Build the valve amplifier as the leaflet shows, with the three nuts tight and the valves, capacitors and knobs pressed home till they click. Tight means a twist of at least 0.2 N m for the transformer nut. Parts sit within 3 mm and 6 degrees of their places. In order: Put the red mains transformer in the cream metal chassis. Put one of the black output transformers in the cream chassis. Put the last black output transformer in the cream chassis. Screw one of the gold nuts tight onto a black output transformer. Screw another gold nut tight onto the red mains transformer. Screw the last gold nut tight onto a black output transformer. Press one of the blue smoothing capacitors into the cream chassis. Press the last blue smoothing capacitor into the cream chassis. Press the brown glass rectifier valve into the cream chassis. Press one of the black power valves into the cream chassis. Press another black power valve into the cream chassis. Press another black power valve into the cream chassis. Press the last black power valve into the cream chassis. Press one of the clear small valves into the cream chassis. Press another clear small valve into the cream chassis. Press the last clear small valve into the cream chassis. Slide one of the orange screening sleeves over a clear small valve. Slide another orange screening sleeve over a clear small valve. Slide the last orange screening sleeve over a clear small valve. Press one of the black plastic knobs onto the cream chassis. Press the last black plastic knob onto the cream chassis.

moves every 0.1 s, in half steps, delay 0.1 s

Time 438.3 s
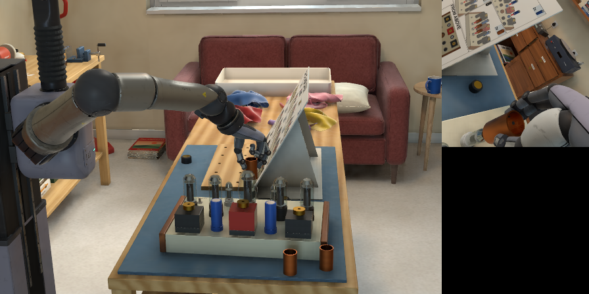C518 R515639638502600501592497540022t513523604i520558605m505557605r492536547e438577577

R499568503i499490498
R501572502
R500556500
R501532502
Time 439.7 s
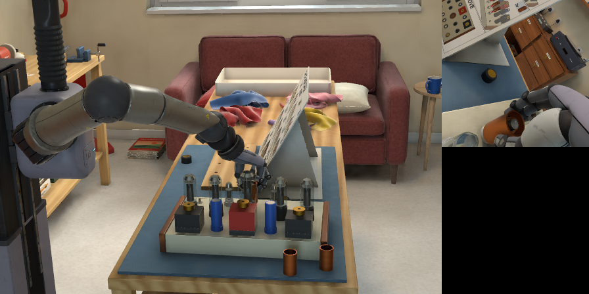C518 R514654638502600501592497540021t512523604i520557605m505557604r492536547e443581579

hold
R499502503
hold
hold
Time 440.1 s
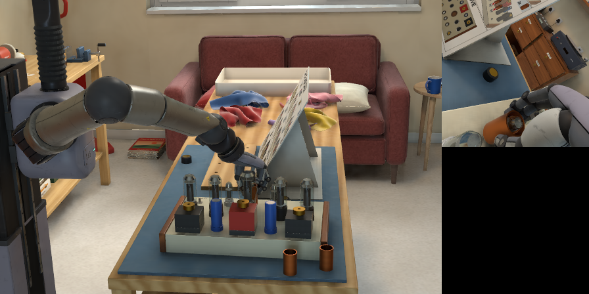C518 R514655638502600501592497540021t512523604i520557605m505557604r492536547e443581579

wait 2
R499500503
R499504503
R499506503
R499506503
R499504503
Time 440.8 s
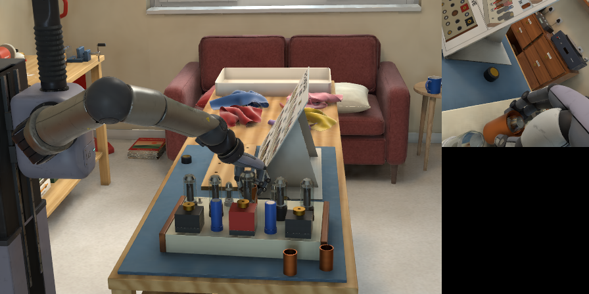C518 R514656638502600501592497540021t512523604i520557605m505557604r492536547e443581579

hold
hold
Rt502513496i498492498m500494498
Rt501505499i499497499m500498499
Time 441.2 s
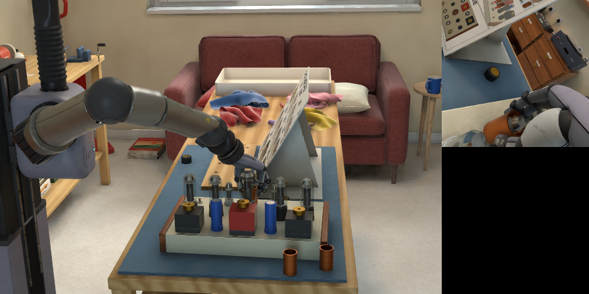C518 R514656638503600501592497540021t512523604i520557605m505557604r492536547e443581579

R501502502t500499500i500501500m500501500
Rt500498500i501502500m500502500
Rt500497500i500503500m500503500
Rt500496500i500504500m500504500
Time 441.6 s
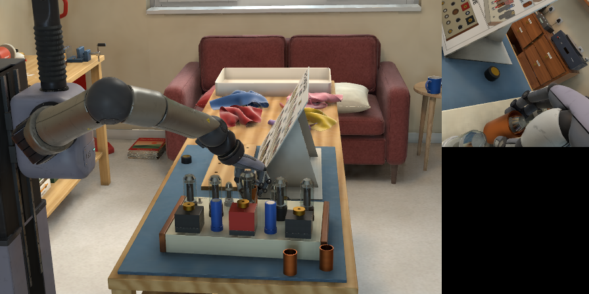C518 R514657638502600501592497540026t512521604i521559605m505559605r492536547e444581579

Rt501491500i500508500m500508500r500499504
Ri500506500r500497505
Rr500498506
Rr500499504
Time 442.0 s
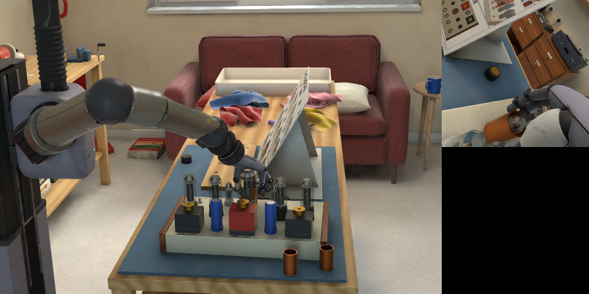C518 R515657638502600501592497540041t512513604i520566605m505566605r492534551e444582579

Rr500500503
Rm501500501r500500502
R499494503
R499472503
R496442501
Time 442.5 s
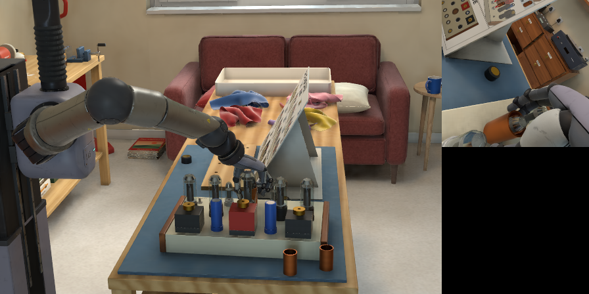C518 R515657638502600501592497540043t513511604i520567605m505567605r492534555e444581579

R498408501500504500500
R497386499500508500500e468466494
R501372491498514501500e467466496
R503376478498518501500
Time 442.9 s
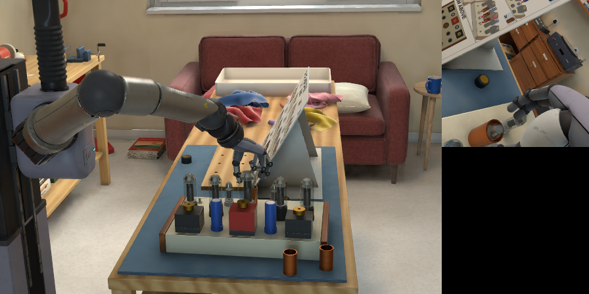C518 R514644638503600501593497538043t513511604i520567605m506567606r492534555e440577578

R512402447498520501500
R521434417498520501500
R529468391498520501500
R533486379498520501500e480524465
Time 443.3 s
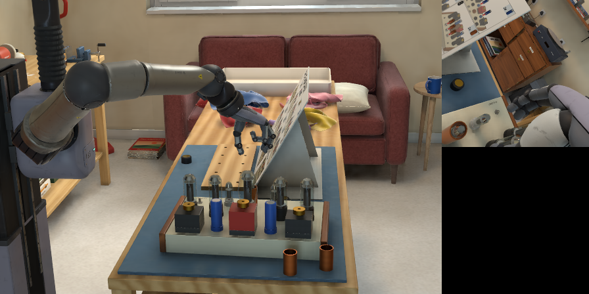C518 R516626630502600500596498527043t513511604i520567605m506567606r492534555e434573576

R534498375498520501500e485530467
R534504375498520501500e490530472
R534510375498520501500e492528477
R532516377498520501500e498526482
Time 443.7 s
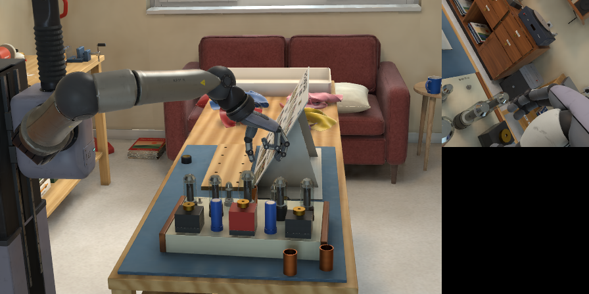C518 R522625608502600499599498516043t513511604i520567605m506567606r492534555e430577571

R530532382498522501500e501528483
R527548392498522501500e506530485
R523572406498520501500
R520592422498520501500
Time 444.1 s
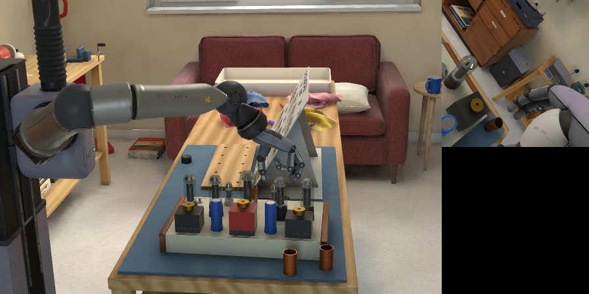C518 R527630587501600499600499503043t513511604i520567605m506567606r492534555e431582568

R515604444497520499500
R509604463497518499500
R503592484497512499500
R500576494e515526499
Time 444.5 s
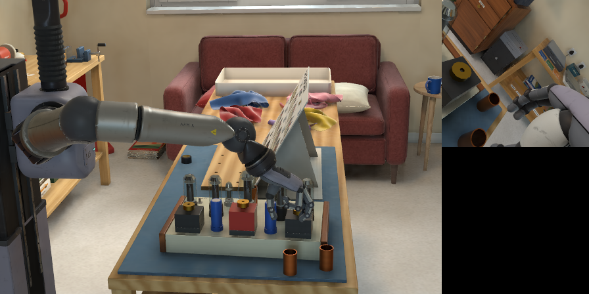C518 R530647575500600498600500491043t513511604i520567605m506567606r492534555e433587567

R498548501
hold
hold
hold
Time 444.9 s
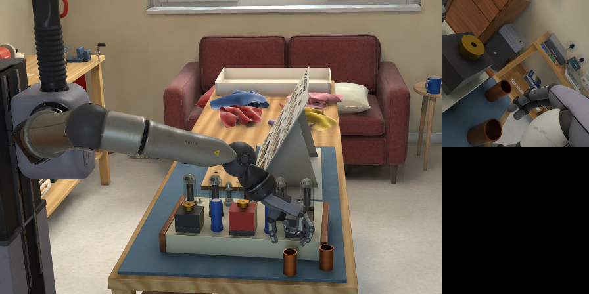C518 R531657574500600497599499489043t513511604i520567605m506567606r492534555e435591567

hold
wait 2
R501518504501502502500
R504536505
R504550505
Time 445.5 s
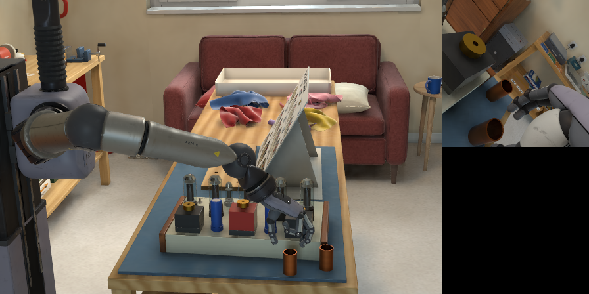C518 R531658574500600497599500488043t513511604i520567605m506567606r492534555e435591567

R503544503
R501534502
R499520503
hold
